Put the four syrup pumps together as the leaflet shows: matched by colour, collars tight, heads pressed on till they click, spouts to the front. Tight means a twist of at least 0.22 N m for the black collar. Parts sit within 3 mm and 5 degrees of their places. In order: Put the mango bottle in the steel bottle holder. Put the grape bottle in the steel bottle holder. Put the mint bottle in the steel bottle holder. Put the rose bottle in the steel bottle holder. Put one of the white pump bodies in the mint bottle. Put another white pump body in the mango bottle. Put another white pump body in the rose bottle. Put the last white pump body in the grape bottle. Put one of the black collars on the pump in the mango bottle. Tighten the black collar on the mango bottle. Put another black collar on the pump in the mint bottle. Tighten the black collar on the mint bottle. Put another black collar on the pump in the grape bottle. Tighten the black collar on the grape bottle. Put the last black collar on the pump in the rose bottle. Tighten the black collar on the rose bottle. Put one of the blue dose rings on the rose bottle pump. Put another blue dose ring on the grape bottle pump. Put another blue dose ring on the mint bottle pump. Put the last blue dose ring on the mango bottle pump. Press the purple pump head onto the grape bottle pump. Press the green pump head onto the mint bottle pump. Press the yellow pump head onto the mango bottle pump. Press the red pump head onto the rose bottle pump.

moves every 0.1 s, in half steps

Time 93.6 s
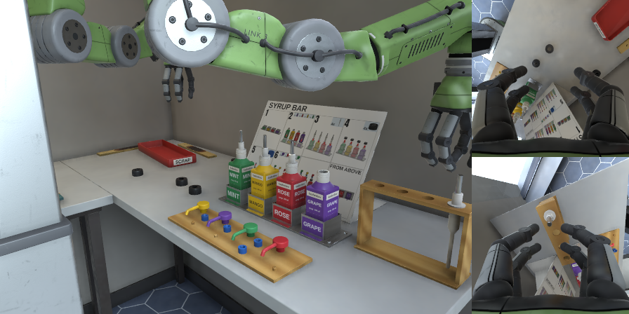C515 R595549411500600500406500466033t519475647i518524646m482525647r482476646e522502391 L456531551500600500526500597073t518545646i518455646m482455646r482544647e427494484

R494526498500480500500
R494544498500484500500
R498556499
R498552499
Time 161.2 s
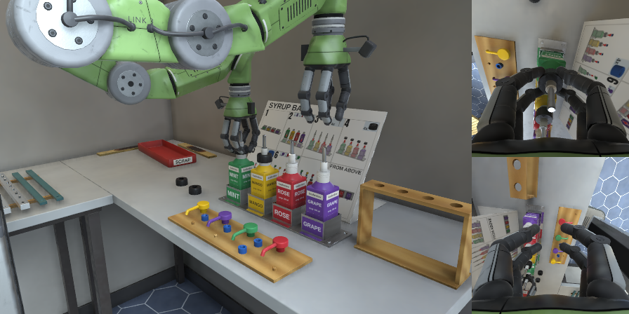C515 R542531433500600500434500425032t518476646i518524646m482524646r482476647e482493391 L503565510500600500569500572015t520516645i518484645m482485645r482516645e435514474

L498500501500612500500
L498500501500610500500
L498500499500612500500
L498500499501612498500
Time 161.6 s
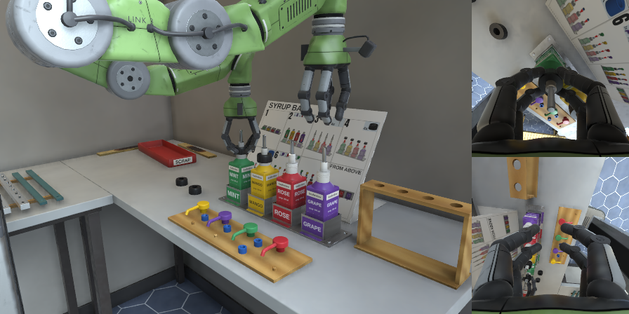C515 R542530433500600500434500425032t518476646i518524646m482524646r482476647e482493391 L503566510499600500599500486015t520516645i518484645m482486645r482516645e435512474

L498500499501612498500
L498500499500612500500
L498500499500612500500
L498500499500612500500
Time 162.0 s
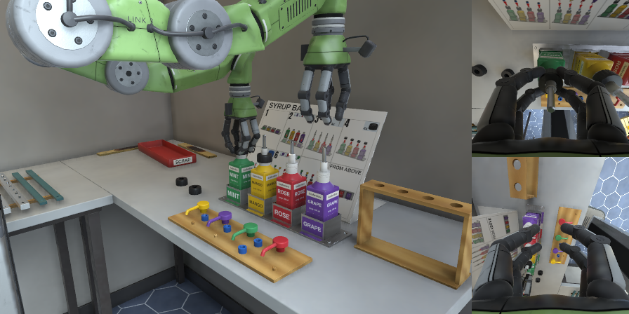C515 R542530433500600500434500425032t518476646i518524646m482524646r482476647e482493391 L502566510500600500555500417015t520516645i518484645m482486645r482516645e435509474

L498500499500612500500
L498500499500604500500
L498500499501566498500t498483492i501527486m501525487r501472485
Li501527486m501525487r501472485e502474501
